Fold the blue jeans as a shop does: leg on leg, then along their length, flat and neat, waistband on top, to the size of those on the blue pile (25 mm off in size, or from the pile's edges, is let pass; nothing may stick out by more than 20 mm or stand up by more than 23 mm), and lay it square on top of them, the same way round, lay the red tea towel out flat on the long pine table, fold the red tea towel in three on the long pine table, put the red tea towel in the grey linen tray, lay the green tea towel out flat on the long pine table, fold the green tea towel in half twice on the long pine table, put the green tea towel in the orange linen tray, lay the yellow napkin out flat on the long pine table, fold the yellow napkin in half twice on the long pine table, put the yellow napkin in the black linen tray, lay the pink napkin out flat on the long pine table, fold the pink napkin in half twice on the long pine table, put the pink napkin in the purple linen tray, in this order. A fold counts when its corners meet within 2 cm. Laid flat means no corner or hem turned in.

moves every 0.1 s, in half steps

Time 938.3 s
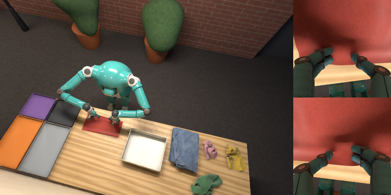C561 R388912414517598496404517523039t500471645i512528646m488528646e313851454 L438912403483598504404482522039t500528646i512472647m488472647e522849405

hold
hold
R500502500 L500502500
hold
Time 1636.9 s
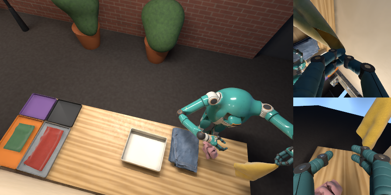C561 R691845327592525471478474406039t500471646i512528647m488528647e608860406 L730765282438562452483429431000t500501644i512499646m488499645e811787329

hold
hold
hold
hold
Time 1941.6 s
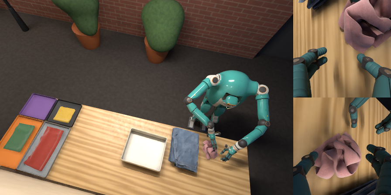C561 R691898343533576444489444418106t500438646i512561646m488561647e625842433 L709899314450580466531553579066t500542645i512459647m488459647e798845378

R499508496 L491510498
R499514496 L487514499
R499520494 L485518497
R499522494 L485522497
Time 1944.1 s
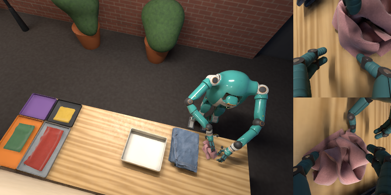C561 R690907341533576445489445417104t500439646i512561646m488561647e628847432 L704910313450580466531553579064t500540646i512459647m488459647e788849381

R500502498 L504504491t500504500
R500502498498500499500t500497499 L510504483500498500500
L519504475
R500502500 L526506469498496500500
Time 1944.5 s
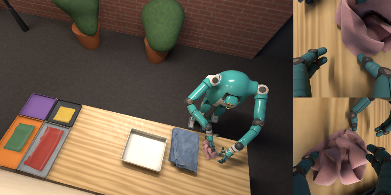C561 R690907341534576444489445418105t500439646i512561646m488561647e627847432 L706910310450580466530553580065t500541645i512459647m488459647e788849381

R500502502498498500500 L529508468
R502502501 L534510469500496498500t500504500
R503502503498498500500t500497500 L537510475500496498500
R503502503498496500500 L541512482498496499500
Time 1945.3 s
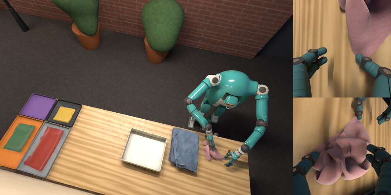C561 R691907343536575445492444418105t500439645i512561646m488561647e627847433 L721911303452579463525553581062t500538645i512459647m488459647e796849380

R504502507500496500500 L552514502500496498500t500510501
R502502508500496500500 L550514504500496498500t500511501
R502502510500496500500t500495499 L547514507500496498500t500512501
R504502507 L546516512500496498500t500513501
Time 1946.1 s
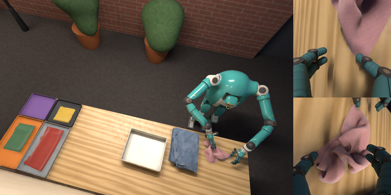C561 R692907346539575446497443418106t500438645i512561646m488561647e625846435 L737910309454579459519554582063t500539645i512459647m488459647e817849381

R504504507500496500500 L539514536501496498500t500516500
R504504507 L537514536500496498500t500517500
R501502506500496502500t500496500 L536514539500496498500
R501502506500496502500 L534512539501496498500t500517500
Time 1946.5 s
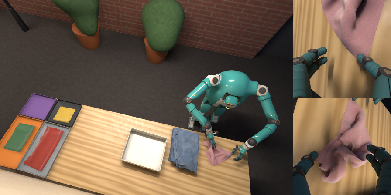C561 R693907347540575448499443418107t500437645i512561646m488561647e625846435 L744910316455579458517554583065t500541646i512459647m488459647e828849384

R501502506500496500500t500497500 L532512540501496498500
R501504506500496500500 L530512538501496498500
R501504506500496500500 L530512538501496498500
R503502505 L528512539501496498500
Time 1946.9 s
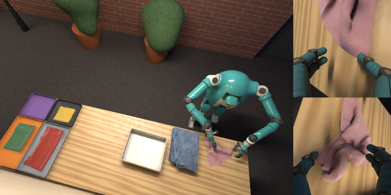C561 R694907349542575449501443418106t500438646i512561646m488561647e624845436 L749910324457579457514553583067t500544646i512459647m488459647e836849387

R503502505500496500500 L528512541501496498500t500513499
R503502505500496500500t500497499 L526510541500496498500
R501502506500496500500 L524510541500496498500t500511499
R501502506 L522510540502496500500
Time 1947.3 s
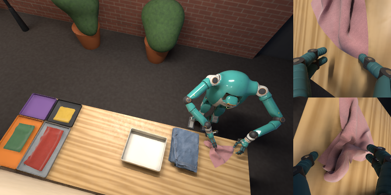C561 R694907350543575450503443418106t500437646i512561646m488561647e624845436 L754909332459579455512553584069t500545645i512459647m488459647e843849391

R503502503500498500500 L519510537502496500500t500508500
R502502501500498500500 L515508529
R502502501500498500500t500498499 L511508520500498498500t500506500
L507508513
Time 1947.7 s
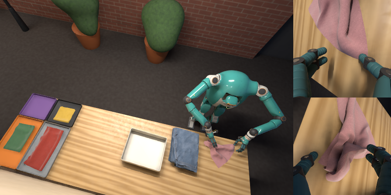C561 R695907350544575451504443418107t500437645i512561646m488561647e624845436 L756909337460579455510553584069t500545645i512459647m488459647e847849394

Lt500505500
Lt500504501
Rt500499500
Lt500503501
Rt500509501i500495500m500492500 Lt500503500
R500496500500502500500t500511501m500490500 Lt500503500
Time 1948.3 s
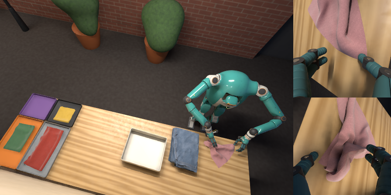C561 R695907351544575451504443418100t500441645i512559646m488557647e624845436 L757910337460580455511553584068t500544646i512459647m488459647e847849394

R498492500500504502500i500495500m500496500 Lt500502500
R498490499500506502500t500501500i500494500m500496500
R498492499500508502500i500494500 Lt500502500
R495496495500510502500t500499500
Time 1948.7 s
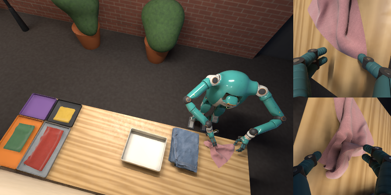C561 R694904350540576449501444417090t500445646i512552646m488552647e623844436 L757910337460580455511553584067t500543645i512459647m488459647e847849394

R492502492502510501500t500502500 Lt500501500
R491504488502508501500t500502500i500497500m500498500
R490504482502508501500t500507500i500494500m500494500
R491504481502508501500t500502500i500499500m500499500
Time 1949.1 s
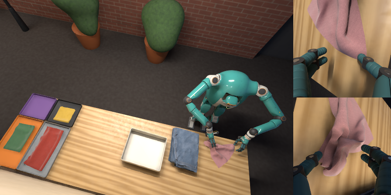C561 R692905347536577447496445417082t500449646i512548646m488549647e624845435 L757910338460580455511553584067t500543645i512459647m488459647e847849394

R494508483500508502500i500502501m500501500 Lt500501501
R494512483500508502500i500503500
R497516486i500502500
R498514492 Lt500501500
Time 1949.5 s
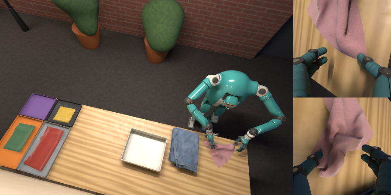C561 R691907344533578446493445417085t500448646i512550647m488550647e626846433 L757910338460580455511553584066t500542646i512459647m488459647e847849394

R497510497
R498506499 Lt500501500
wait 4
R500502500
hold
R500502500
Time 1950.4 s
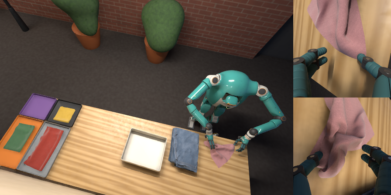C561 R690908344533578446493445417085t500448646i512550647m488550647e627846433 L757910338460580455511553584066t500542646i512459647m488459647e847849394

hold
hold
R500502500 Lt500501500
R502504500
R502506500
Rt500499499
R500506500
R502506500 Lt500501500
Rt500498500
hold
Rt500497501
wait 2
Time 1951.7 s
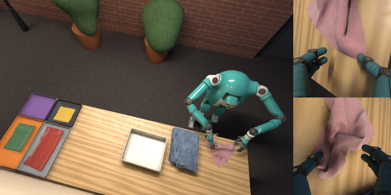C561 R691909344533578447493445416084t500449646i512550647m488550647e627847433 L757910338460580455511553584066t500542645i512459647m488459647e847849394

R500506500t500496500 L502506500
R500506502
R499506506 L502506501
R500506510t500495500 L505504503
R499506515 L505504505t500503501
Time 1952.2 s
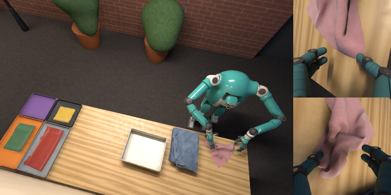C561 R691909345533578446493445417083t500450646i512550647m488550647e626847434 L757910338460580455511553584064t500540645i512459647m488459647e847849394

R498506519t500494499 L506504507
R499506521t500493499 L507506511
R499506521 L507506511t500505500
R499506521t500492500 L508506508t500506500
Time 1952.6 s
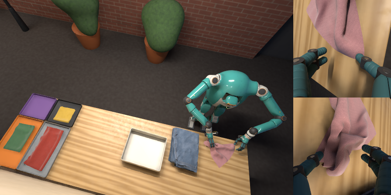C561 R691909349533577446493445417084t500450645i512550647m488550647e624847436 L758910340460580455510553584062t500538646i512459647m488459647e849849395

R499506521 L508506508t500507500
R499506521 L509506510t500508500
R499506521t500492499 L507506511t500508500
R499506521 L507506511t500509500
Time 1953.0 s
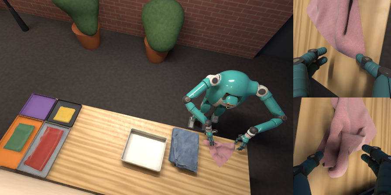C561 R691909353533577446493445417084t500449646i512550647m488550647e623847439 L759910341460579455510553584063t500539645i512459647m488459647e850849396

R499506521 L507506511
R497506521t500492499 L509506512t500509501
R497506521t500492499 L509506510t500509501
R498506519 L508508508t500510501
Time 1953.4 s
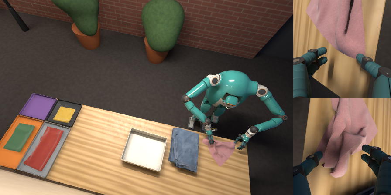C561 R690908357533577446493445417085t500448645i512550647m488550647e621847441 L760910343460579455510553584064t500540645i512459647m488459647e852849397

R498506517 L506508509
R497506515 L506506509t500510500
R498506511 L506506507
R499506506 L505508505t500510500
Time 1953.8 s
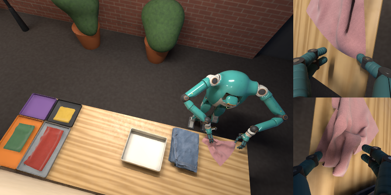C561 R690908360533577446493445417086t500448645i512550647m488550647e620847443 L761910344460579455510553584065t500541645i512459647m488459647e853848398

R499506504
L503508503
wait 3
Rt500493500
L502502501
L502492501
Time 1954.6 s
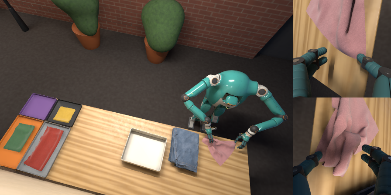C561 R690908360533577446493445417086t500447646i512550647m488550647e619847443 L761910345460580455511553584066t500542645i512459647m488459647e853848398

L500482498
L496474491500502500500
Rt500494499 L486468483500504500500t500496500
L474468475500506500500t500493500
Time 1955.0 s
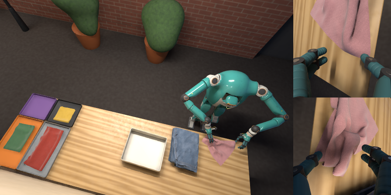C561 R690908360533577446493445417086t500447646i512550647m488550647e619847443 L760905343459580456512553584073t500549646i512459647m488459647e852845396

L456470469500506500500t500493500
L440474463500508500500
L431480459500508500500
Rt500495500 L430486457500508500500
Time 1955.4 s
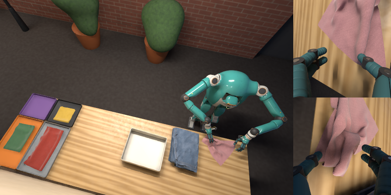C561 R690908360533577446493445417086t500447645i512550647m488550647e619847443 L748899335457580458516553583067t500543646i512459647m488459647e842844389

L436494458500508500500
L443502458500506500500
L445508458500506500500
L440510457500506500500
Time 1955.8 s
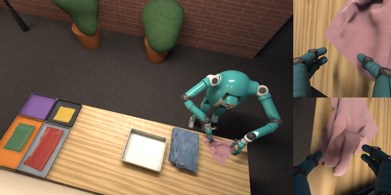C561 R690908360533578446493445417086t500447646i512550647m488550647e619847443 L735899326455580461521552583066t500543646i512459647m488459647e828845383

Rt500495500 L440512457498506500500
L440514457498506500500
L447516459500506500500
Rt500496499 L456518463500506500500
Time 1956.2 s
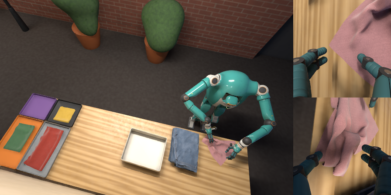C561 R690908360533578446493445417086t500447646i512550647m488550647e619847443 L722902317453580463525553581066t500543646i512459647m488459647e812846379

L468524469
L477532475498502500500
L487534480
L493530487500500500500
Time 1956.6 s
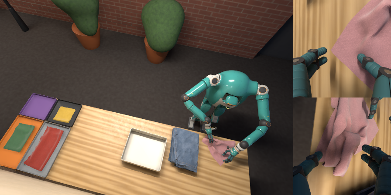C561 R690908360533578446493445417085t500448645i512550647m488550647e619847443 L717908311452580464527553581066t500543646i512459647m488459647e802848379

L499518494
L501508498
Rt500496500
hold
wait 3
